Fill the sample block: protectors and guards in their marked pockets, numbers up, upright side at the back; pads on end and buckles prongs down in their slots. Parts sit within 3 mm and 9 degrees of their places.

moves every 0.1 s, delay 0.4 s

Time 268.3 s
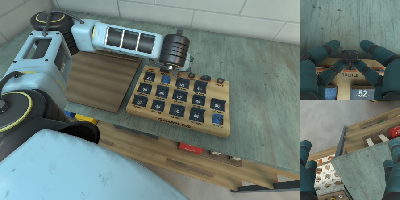C556 R616569235500600499419500558112t519434631i519566631m481566631r481434631e608546166 L528597360524572565597490476029t519522631i519477631m481485631r481515631e440552338 E536556

hold
hold
hold
hold
L499497500
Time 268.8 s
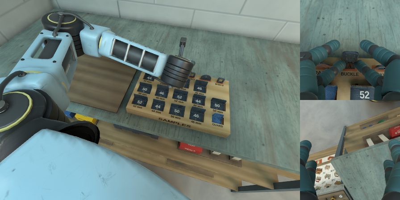C556 R616569235500600499419500558112t519434631i519566631m481566631r481434631e608546166 L528597358521560577597499475029t519522631i519477631m481485631r481515631e445553339 E536556

L500494501
L500493502497499499500
L499495503494499499500
L499497503490498499500
L499498504487498499500
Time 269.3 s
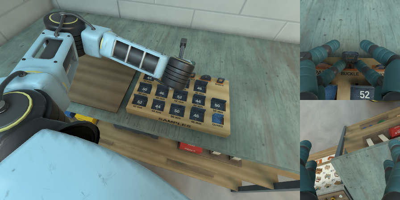C556 R616569235500600499419500558112t519434631i519566631m481566631r481434631e609546166 L528596358521560577597499475029t519522631i519477631m481485631r481515631e445553339 E536556

L498499505483498499500
L498499506482497498500
L498499505482497498500
L499499504485498498500
L499499503489498498500
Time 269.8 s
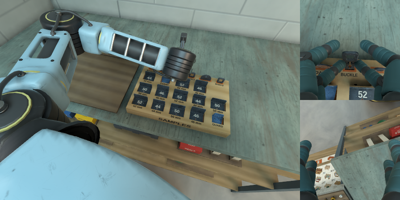C556 R616569235500600499419500558112t519434631i519566631m481566631r481434631e609546166 L528595359520568571597495478029t519522631i519477631m481485631r481515631e443552339 E536556

L499499502492499499500
hold
hold
hold
hold
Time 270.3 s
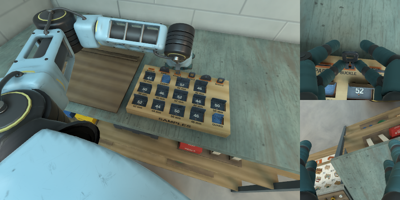C556 R616569235500600499419500558112t519434631i519566631m481566631r481434631e609546166 L528595360519582555598488483029t519522631i519477631m481485631r481515631e441551339 E536556

L499500500498500500500
L499500500497500500500
L500501500497500500500
L500502500
L500503501
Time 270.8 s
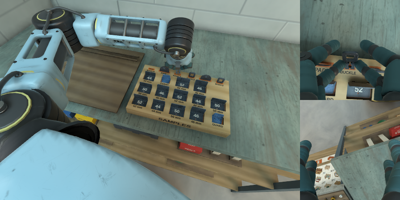C556 R616569235500600499419500558112t519434631i519566631m481566631r481434631e609546166 L528596361519583552598488483029t519522631i519477631m481485631r481515631e441551339 E536556

L500503502
L500503502
L499502502
L499501502501500499500
L498501501503501498500
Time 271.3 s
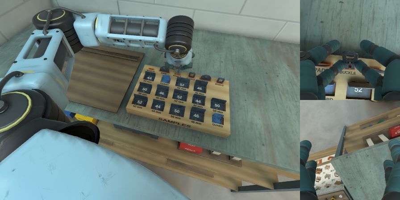C556 R616569235500600499419500558112t519434631i519566631m481566631r481434631e609546166 L528597361519584550598488483029t519522631i519477631m481485631r481515631e441551339 E536556

L497500498507502498500
L496499496512503497500
L497499494514503498500
L498499493515503498500
L499499493515502499500
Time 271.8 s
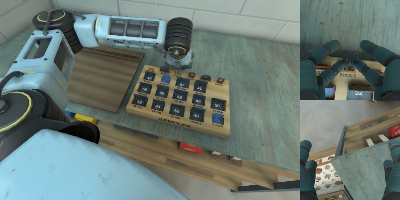C556 R616569235500600499419500558112t519434631i519566631m481566631r481434631e608546166 L528597362520583553598487482029t519522631i519477631m481485631r481515631e440552338 E536556

L499499493515502500500
L500500492516502502500
L500500491517501503500
L501501492516500503500
L501500494513499503500e516500503
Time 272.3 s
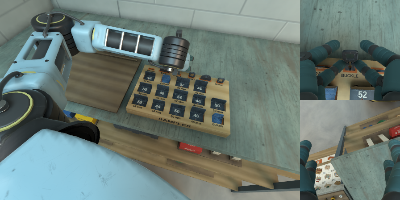C556 R616569235500600499419500558112t519434631i519566631m481566631r481434631e609546166 L527597360524569569597490476029t519522631i519477631m481485631r481515631e439553338 E536556

L501500496
L500499497
hold
hold
hold
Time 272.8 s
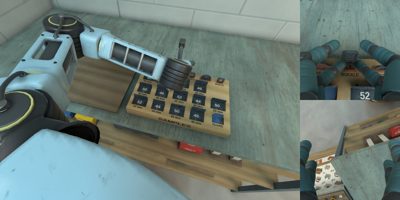C556 R616569235500600499419500558112t519434631i519566631m481566631r481434631e608546166 L528597357522557579597498475029t519522631i519477631m481485631r481515631e445554339 E536556

L499501500495500501500
L499502500491500503500
L499503500487500504500
L499503499486500504500
L499504499489500503500
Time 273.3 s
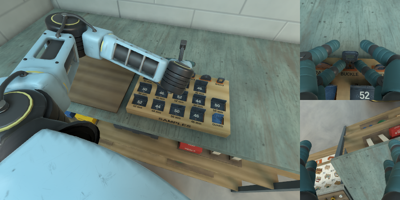C556 R616569235500600499419500558112t519434631i519566631m481566631r481434631e609546166 L528597357521557579597499475029t519522631i519477631m481485631r481515631e445554339 E536556

L499503499
hold
L499501500
hold
hold
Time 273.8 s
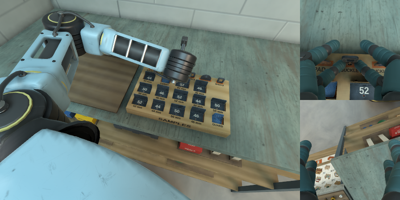C556 R616569235500600499419500558112t519434631i519566631m481566631r481434631e609546166 L528599357518569570597499475029t519522631i519477631m481485631r481515631e445553339 E536556

hold
Lm500499500r500501500
Lm500499500r500501500
Lt500502500i500498500m500498500r500502500
Lt500505500i500495500m500496500r500504500
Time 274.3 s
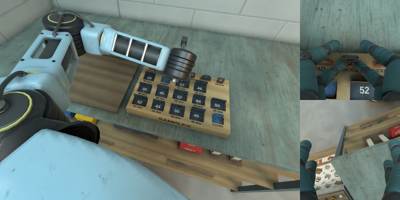C556 R616569235500600499419500558112t519434631i519566631m481566631r481434631e609546166 L528599357518570569597499475029t519522631i519477631m481484631r481516631e445553339 E536556

L499498499t500502500i500498500
L499497499i500499500m500494500r500506500
L499495499m500494500r500507500
L499492500m500495500r500505500
L498486501m500496500
L494482502
L484481507498500500500
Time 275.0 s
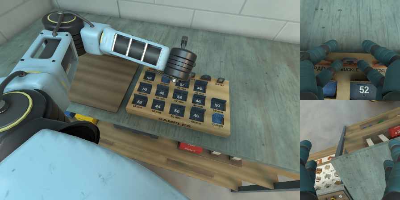C556 R616569235500600499419500558112t519434631i519566631m481566631r481434631e609546166 L528598357518570569597499475034t519525631i519474631m481479631r481522631e445553339 E536556

L472483512497500501500
L458487519495500501500
L447492523494500502500
L440496527493500502500
L436498528492500502500
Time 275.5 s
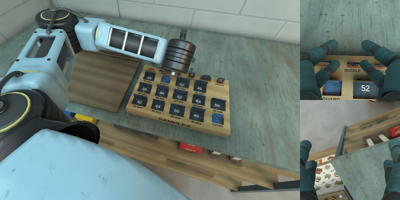C556 R616569235500600499419500558112t519434631i519566631m481566631r481434631e608546166 L523592359518571568597499475034t519525631i519474631m481475631r481525632e439550338 E536556

L435498529492500502500
L434498529492500502500
L434499529492500502500
L434499529492500503500
L434499529492501503500
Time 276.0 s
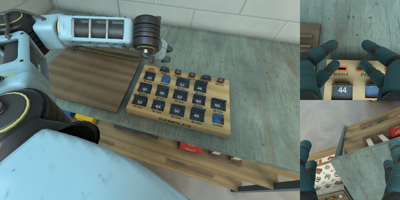C556 R616568235500600500419500558112t519434631i519566631m481566631r481434631e609546166 L501590369516578561597499475034t519525631i519474631m481475631r481525632e416549328 E536556

L434498529492501503500
L434498529492500502500
L434499529492500502500
L434499529493500502500
L434499529493500503500e493501491
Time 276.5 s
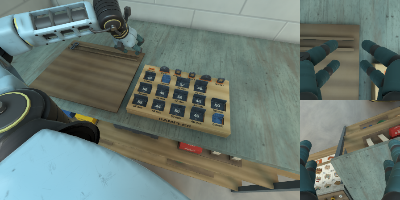C556 R616568235500600499419500558112t519434631i519566631m481566631r481434631e609546166 L473591382514586550596500474034t519525631i519474631m481475631r481525632e401548315 E536556

L434498529493500503500e497502497
L434498529492500503500e500502502
L434499529492501503500e505500507
L435500529492501503500e509499512
L435501529492500503500e513499517
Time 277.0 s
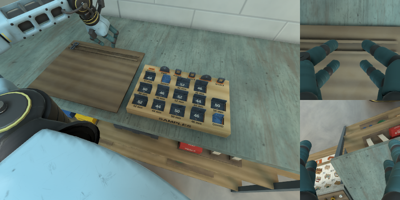C556 R616568235500600499419500558112t519434631i519566631m481566631r481434631e609546167 L449590393512590541596499473034t519525631i519474631m481475631r481525632e397548309 E536556

L436503528493500503500
L439508527493500503500
L445514524494500503500
L457521519495500503500
L469526512
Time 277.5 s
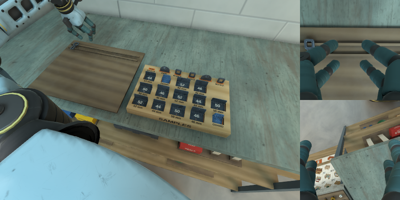C556 R616568235500600499419501558112t519434631i519566631m481566631r481434631e609546166 L423591404510595530596499473034t519525631i519474631m481475631r481525632e401548314 E536556

L482524507
L491518503
L496510501500500501500
hold
hold
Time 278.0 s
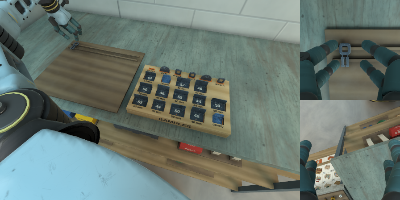C556 R616568235500600499419501558112t519434631i519566631m481566631r481434631e609546166 L406599411508597523596499472034t519525631i519474631m481475631r481525632e409549323 E536556

hold
hold
hold
hold
L501499499
L501499498
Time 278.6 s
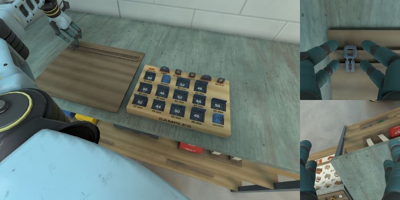C556 R616568235500600499419501558112t519434631i519566631m481566631r481434631e609546166 L405602412507597523596500472034t519525631i519474631m481475631r481525632e410549323 E536556

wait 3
L500504499
L500508499
L500511499
L500511499
L500509499
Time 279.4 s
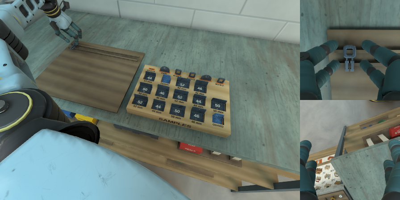C556 R616568235500600499419501558112t519434631i519566631m481566631r481434631e609546166 L405603412507597523596500472034t519525631i519474631m481475631r481525632e410549323 E536556

L500507499
hold
hold
hold
hold
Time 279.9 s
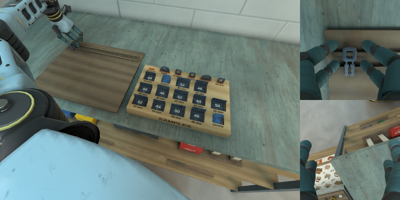C556 R616568235500600499419501558112t519434631i519566631m481566631r481434631e609546166 L405606412507597523596500472034t519525631i519474631m481475631r481525632e410550323 E536556

Lt500498500i500503500m500508500r500492500
Lm500510500r500490500
hold
hold
Lm500503500r500497499
Lm500505500r500496498
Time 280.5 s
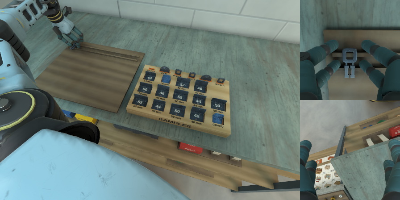C556 R616568235500600499419501558112t519434631i519566631m481566631r481434631e609546166 L405607412507597523596500472031t519523631i519476631m481480631r481520632e410550323 E536556

Lm500507499r500494497
Lm500508499r500493497
Lm500508498
Lm500508497r500493498
hold
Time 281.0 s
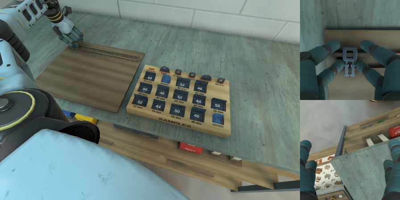C556 R616568235500600499419501558112t519434631i519566631m481566631r481434631e609546166 L405607412507597523596500472029t519523631i519477631m481484632r481516631e410550323 E536556

hold
L500496498506500499500
L500492498512500497500
L500488498518500495500
L500485499521500493500
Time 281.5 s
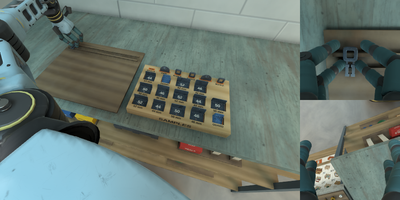C556 R616568235500600499419501558112t519434631i519566631m481566631r481434631e609546166 L405607412507597523596500472029t519523631i519477631m481485632r481516631e410550323 E536556

L501486501523500493500
Re500500500 L502487503524500492500e476499466
L502490503525500492500
L502494503525500492500
L500498499525500492500
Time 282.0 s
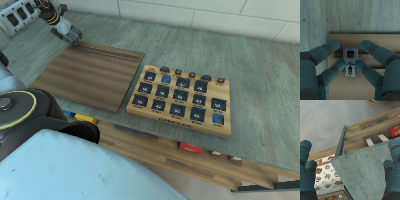C556 R616568235500600499419501558112t519434631i519566631m481566631r481434631e609546166 L405603413513587547596500472029t519523631i519477631m481485632r481516631e400549312 E536556

L499500497525500493500
L498502494525500493500
L497504492524500493500
L497506491519500494500
L497507491513500496500
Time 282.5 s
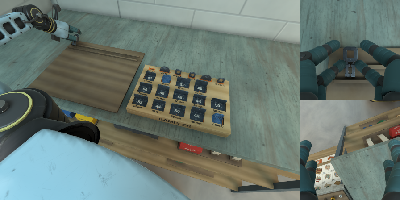C556 R616568235500600499419501558112t519434631i519566631m481566631r481434631e609546167 L406601415521565573596500472029t519523631i519477631m481485632r481516631e392549300 E536556

L498505491507500498500
L498502490
L498499491496500501500
L499496493491500502500
L499496495486500504500
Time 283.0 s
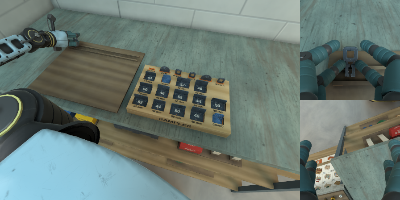C556 R616568236500600499419501558112t519434631i519566631m481566631r481434631e609546167 L405602412525546585596500472029t519523631i519477631m481485632r481516631e390555292 E536556

L500496496485500504500
L499497496484500505500
L499498496485500505500
L499499496488500504500
L499499496492500502500
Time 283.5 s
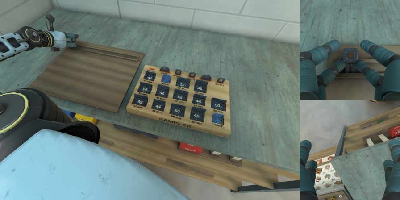C556 R616569236500600499419501558112t519434631i519566631m481566631r481434631e609546167 L404602409523559578596500472029t519523631i519477631m481485631r481516631e389549293 E536556

hold
L500497498m500497500r500502501
L500491499
L501483499
L505473498499500500500m500497501e499497496
